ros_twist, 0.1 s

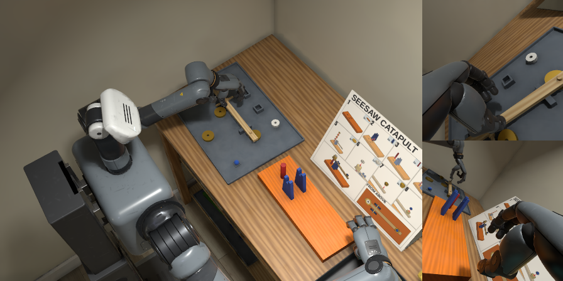R 520 -391 152, 21 45 -87, 37 79 50, 49, tips 17 14 124, 27 80 125, 6 80 124, -16 81 121. L 520 262 98, 0 0 -100, -100 4 0, 38, tips 16 -20 124, 26 -74 125, 6 -74 125, -13 -40 66. Camera -1 -751 1562, 21 52 -83, 85 -52 -11

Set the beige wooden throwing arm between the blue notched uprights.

right_twist: {linear: {x: 0.000, y: 0.000, z: 0.000}, angular: {x: 0.00, y: 0.00, z: 0.00}}
right_gripper: {position: 0.050}
right_thumb: {thumb_x: 0.000, thumb_y: 0.000, thumb_z: 0.000}
right_index: {index_x: 0.000, index_y: 0.000, index_z: 0.000}
right_middle: {middle_x: 0.000, middle_y: 0.000, middle_z: 0.000}
right_ring: {ring_x: 0.000, ring_y: 0.000, ring_z: 0.000}
left_twist: {linear: {x: 0.001, y: 0.002, z: -0.080}, angular: {x: 0.00, y: 0.00, z: 0.00}}
left_gripper: {position: 0.038}
left_thumb: {thumb_x: 0.000, thumb_y: 0.000, thumb_z: 0.000}
left_index: {index_x: 0.000, index_y: 0.000, index_z: 0.000}
left_middle: {middle_x: 0.000, middle_y: 0.000, middle_z: 0.000}
left_ring: {ring_x: 0.000, ring_y: 0.000, ring_z: 0.000}
